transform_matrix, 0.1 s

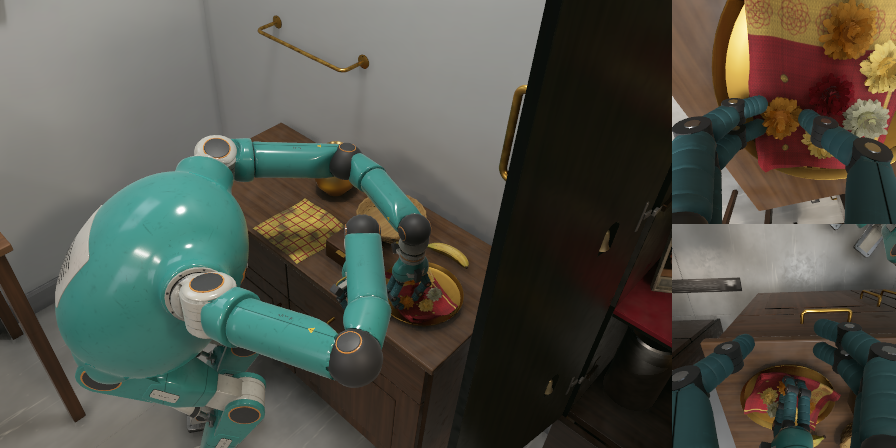R 423 -139 137, 0 0 -100, -63 78 0, 52, tips 0 -35 145, 12 34 146, -12 34 147. L 561 -31 31, 0 0 -100, 96 27 0, 27, tips 0 22 145, 12 -22 146, -12 -23 146. Base. Camera 270 -1040 1213, 8 74 -67, 99 -12 -1
right matrix: -0.777 -0.630 -0.002 0.423 -0.630 0.777 0.000 -0.139 0.002 0.001 -1.000 0.137; gripper: 0.052; thumb: 0.000 -0.035 0.145; index: 0.012 0.034 0.146; middle: -0.012 0.034 0.147
left matrix: -0.267 0.964 -0.001 0.561 0.964 0.267 0.001 -0.031 0.001 -0.001 -1.000 0.031; gripper: 0.027; thumb: 0.000 0.022 0.145; index: 0.012 -0.022 0.146; middle: -0.012 -0.023 0.146
base: 0.000 0.000 0.000

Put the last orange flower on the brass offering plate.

right matrix: -0.777 -0.629 -0.002 0.423 -0.629 0.777 0.000 -0.139 0.002 0.001 -1.000 0.137; middle: -0.012 0.035 0.146
left matrix: -0.267 0.964 -0.001 0.561 0.964 0.267 0.000 -0.031 0.000 -0.001 -1.000 0.031; gripper: 0.012; thumb: 0.000 0.020 0.145; index: 0.012 -0.021 0.146; middle: -0.012 -0.022 0.146
